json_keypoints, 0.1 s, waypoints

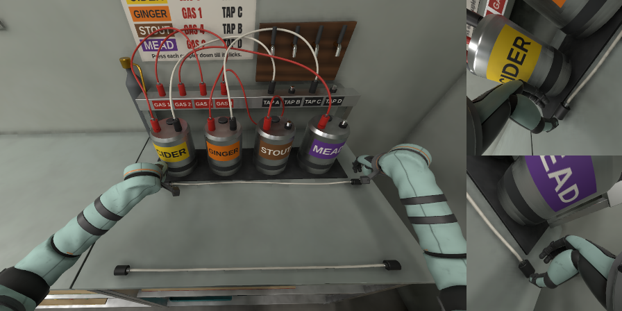R 593 -463 50, 0 -26 -97, 100 1 0, 33, tips 13 17 105, 18 61 105, 3 62 105. L 582 237 50, 13 26 -96, -99 -2 -14, 30, tips 13 -18 104, 18 -60 105, 4 -60 105. Base. Head 0 32. Camera 213 -20 536, 71 1 -71, 0 -100 -2
{"right": {"points": [592.2, -432.4, 165.6, 566.5, -463.4, 49.6, 619.0, -463.0, 49.7], "thumb": [13.0, 16.7, 104.8], "index": [18.1, 61.4, 104.9], "middle": [3.5, 62.2, 105.2]}, "left": {"points": [566.0, 205.2, 164.2, 557.2, 236.2, 46.0, 606.4, 237.2, 53.0], "thumb": [12.6, -18.0, 104.1], "index": [17.8, -60.5, 105.4], "middle": [3.6, -60.2, 105.0]}, "base": [0.0, 0.0, 0.000], "head": [-0.001, 0.557]}

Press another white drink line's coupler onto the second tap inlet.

{"right": {"points": [592.3, -433.4, 165.7, 566.8, -464.4, 49.7, 618.7, -464.1, 49.8], "thumb": [13.1, 16.5, 104.8]}, "left": {"points": [565.4, 205.4, 164.4, 556.5, 235.6, 46.0, 605.8, 236.7, 53.1], "thumb": [12.7, -17.6, 104.0], "index": [17.7, -60.2, 105.1], "middle": [3.5, -60.6, 104.3]}, "base": [0.0, -0.1, 0.000], "head": [-0.002, 0.558]}
